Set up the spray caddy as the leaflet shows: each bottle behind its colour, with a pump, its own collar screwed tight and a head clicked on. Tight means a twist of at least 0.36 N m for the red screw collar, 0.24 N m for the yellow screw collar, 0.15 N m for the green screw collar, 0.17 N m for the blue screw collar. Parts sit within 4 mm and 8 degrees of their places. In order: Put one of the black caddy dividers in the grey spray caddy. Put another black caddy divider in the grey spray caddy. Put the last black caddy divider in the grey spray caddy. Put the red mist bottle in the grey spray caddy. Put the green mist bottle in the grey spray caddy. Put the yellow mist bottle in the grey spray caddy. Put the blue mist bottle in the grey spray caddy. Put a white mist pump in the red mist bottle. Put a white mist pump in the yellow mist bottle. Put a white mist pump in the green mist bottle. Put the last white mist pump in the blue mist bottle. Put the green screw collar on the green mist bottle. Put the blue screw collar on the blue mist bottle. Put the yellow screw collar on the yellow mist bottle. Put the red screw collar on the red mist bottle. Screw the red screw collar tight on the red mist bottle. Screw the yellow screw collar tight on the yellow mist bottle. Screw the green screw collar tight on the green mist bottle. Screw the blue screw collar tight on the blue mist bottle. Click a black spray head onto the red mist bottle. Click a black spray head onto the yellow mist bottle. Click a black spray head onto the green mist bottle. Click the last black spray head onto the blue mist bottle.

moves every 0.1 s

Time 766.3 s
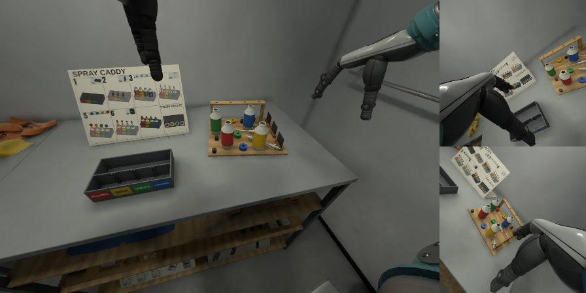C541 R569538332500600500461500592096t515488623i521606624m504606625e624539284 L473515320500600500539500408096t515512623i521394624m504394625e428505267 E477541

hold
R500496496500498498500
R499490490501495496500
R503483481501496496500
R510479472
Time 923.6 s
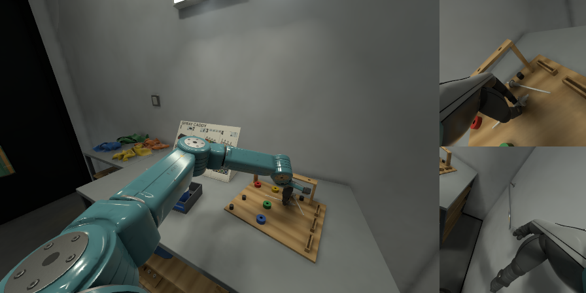C521 R601536173500600500582500557096t515488623i521606624m504606625e576545116 L568607375501600499439500421000t515464624i516443626m507456563e481544349 E555521

Lt500502500i500499500
Lt500502500i500498500
Lt500503500i500497500
Lt500505500i499494500m500500503
Li499494500m500501504
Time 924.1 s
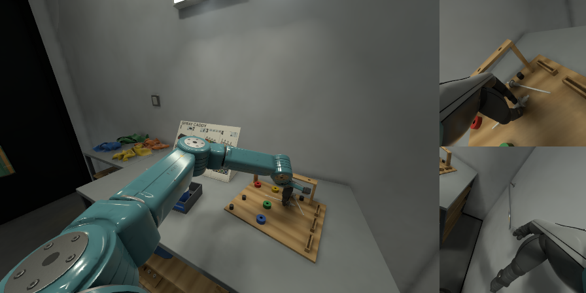C521 R601536173500600500582500557096t515488623i521606624m504606625e576545116 L568607375501600499439500421005t515468624i516440625m507456564e481544349 E555521

Lm499501508
hold
hold
Lm500500502
L500494500m500500502
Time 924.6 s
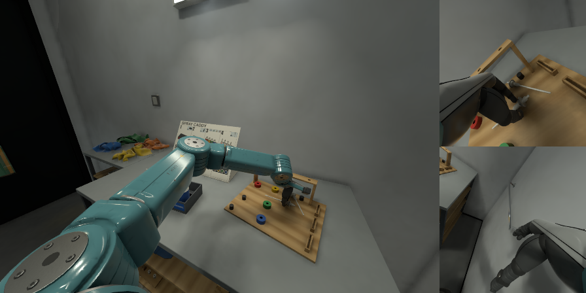C521 R601536173500600500582500557096t515488623i521606624m504606625e576545116 L568607375501600499439500421010t515471624i516435626m506457571e481544349 E555521

L500483500m500500502
L502477498502500502500m500500502e503485498
L506481496504500505500e513484495
L509489494506500509500e521491493
L510495493509500512500e528494490
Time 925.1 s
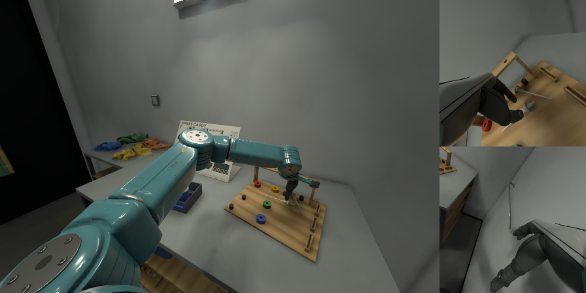C521 R601535173500600500582500557096t515488623i521606624m504606625e576545116 L569598374496600503439500421010t515471624i516435626m506457574e485538347 E555521

L510499492511500514500e532494487
L510500492511500514500
L511501492511499514500
L511502492511499514500
L511502491510500514500
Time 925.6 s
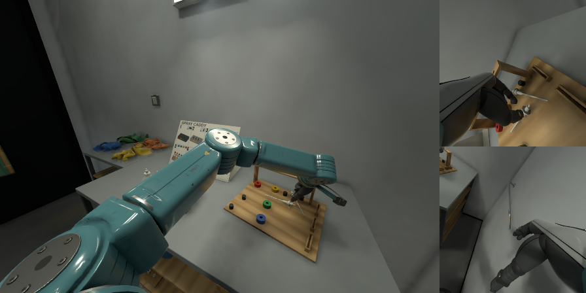C521 R601535173500600500582500557096t515488623i521606624m504606625e576544116 L574598371471593522439500420010t515471624i516435626m506457574e503536338 E555521

L511503491510500514500
L511503492511500514500
L511502492511501514500
L510502493509501512500
L507502494507500509500
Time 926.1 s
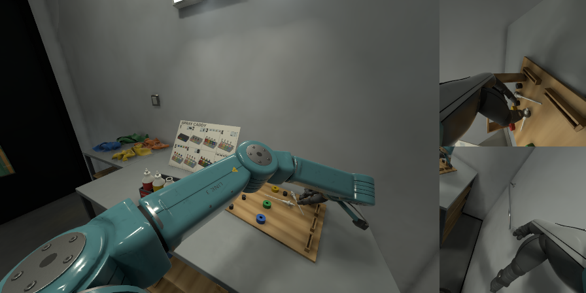C521 R601535173500600500582500557096t515488623i521606624m504606625e576544116 L579598367448575540439500421010t515471624i516435626m506457574e519541325 E555521

L504501496505500506500
hold
hold
hold
L495506504500502499500
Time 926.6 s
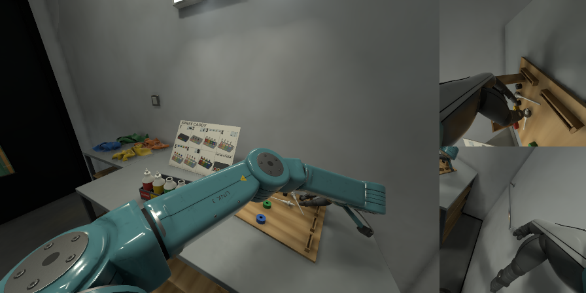C521 R601535173500600500582500557096t515488623i521606624m504606625e576545116 L580598366444571543439500421010t515471624i516435626m506457574e522543322 E555521

L490512507500504499500
L487515509
L488515509500501500500
L491513508
L493509506
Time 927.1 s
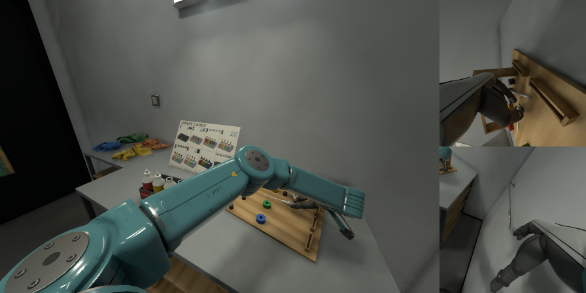C521 R601535173500600500582500557096t515488623i521606624m504606625e576545116 L575605370446571545436500423010t515471624i516435626m506457574e516544328 E555521

L496504503
hold
hold
Lt500496500i500505500
hold
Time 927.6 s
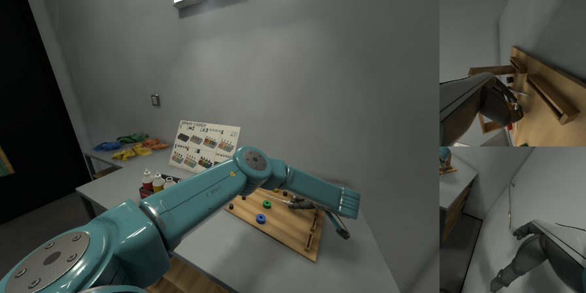C521 R601535173500600500582500557096t515488623i521606624m504606625e576545116 L574606371446571545436500423007t515470624i516437626m506457574e516545329 E555521

Li500506500
Lt500497501i500506500
Lt500497501i501506500
Lt500496500i501506500
Lt500494499i501507499
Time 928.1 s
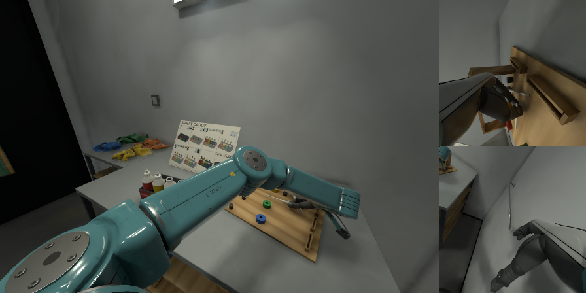C521 R601535173500600500582500557096t515488623i521606624m504606625e576545116 L574606371446571545436500423001t515466625i516444626m506457574e516545329 E555521

Lt500495498i500505498
Lt501492497i501508496m500500498
Lt501496499i501504499m500500499
Lt500500501i500500501m500500501
Lt500502501i500499501m500500501
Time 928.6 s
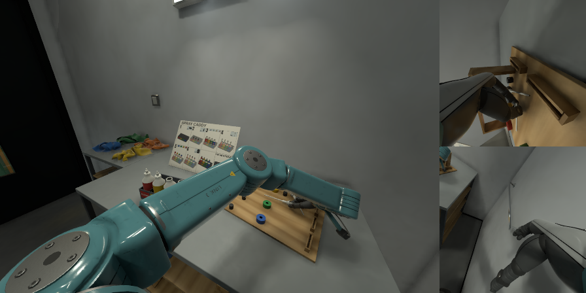C521 R601535173500600500582500557096t515488623i521606624m504606625e576545116 L574606371446571545436500423000t515466625i516444627m506457573e516545329 E555521

Lt500502500i500498500
Lt500503499i500498499
Lt500503500i500496500
Lt500508499i498486498
Li498486499
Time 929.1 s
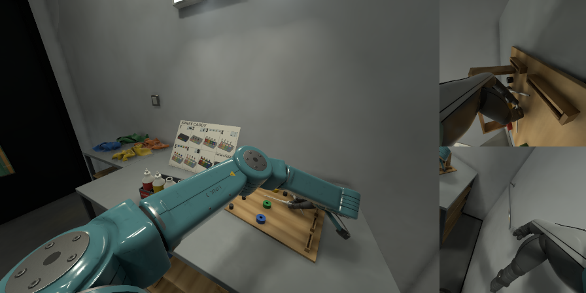C521 R601535173500600500582500557096t515488623i521606624m504606625e576545116 L574606371446571545436500423009t515472625i516439627m506457574e516545329 E555521

Lt500503499i499492498m500500501
Lt500499500
L502498499t500497500i500501500
L506493495
L509488492
